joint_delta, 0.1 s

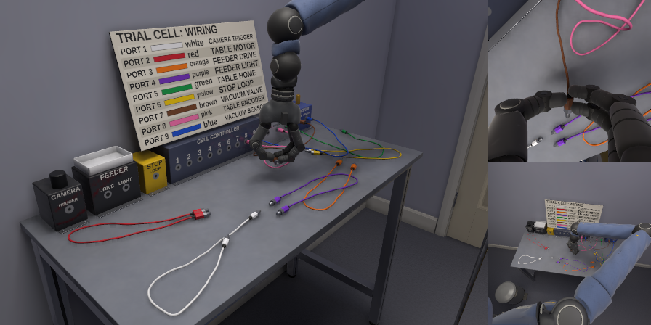R joints 93 64 -118 118 -64 -12 -69, 604 -406 63, 6 2 -100, -86 -50 -6, 3, tips 0 -15 158, 15 7 160, -15 13 160. Torso joints 787. Camera 330 552 505, 33 -85 -41, -93 -36 0

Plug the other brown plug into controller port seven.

R489508512490505479692497t500517490i500486491m500486493 T501
